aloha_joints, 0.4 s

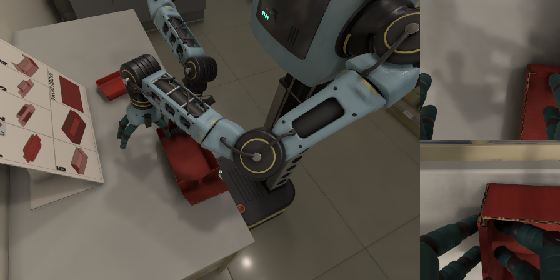R joints 67 31 -107 121 35 -81 11, 371 -61 28, 37 0 -93, 1 100 0, 9, tips 19 -13 129, 19 12 128, -19 12 129, -19 -14 129. L joints 50 3 -65 81 38 -95 63, 477 -43 72, 17 -2 -99, -99 0 -17, 112, tips 20 66 131, 19 -66 131, -19 -66 131, -19 66 131. Torso joints 793. Base. Camera 483 386 633, -26 -49 -83, -90 43 3
[0.872, 0.054, -1.137, 1.409, 0.660, -1.657, 1.101, 1.00, 0.020, 0.066, 0.131, 0.019, -0.066, 0.131, -0.019, -0.066, 0.131, -0.019, 0.066, 0.131, 1.164, 0.543, -1.862, 2.107, 0.613, -1.407, 0.193, 0.08, 0.019, -0.013, 0.129, 0.019, 0.012, 0.128, -0.019, 0.012, 0.129, -0.019, -0.014, 0.129, 0.793, 0.000, 0.000, 0.000]

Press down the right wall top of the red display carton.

[0.861, 0.063, -1.175, 1.429, 0.609, -1.642, 1.125, 1.00, 0.019, 0.063, 0.131, 0.019, -0.062, 0.131, -0.019, -0.062, 0.131, -0.019, 0.062, 0.131, 1.166, 0.544, -1.860, 2.108, 0.616, -1.407, 0.191, 0.13, 0.019, -0.017, 0.130, 0.019, 0.016, 0.129, -0.019, 0.018, 0.130, -0.019, -0.017, 0.129, 0.792, 0.000, 0.000, 0.000]
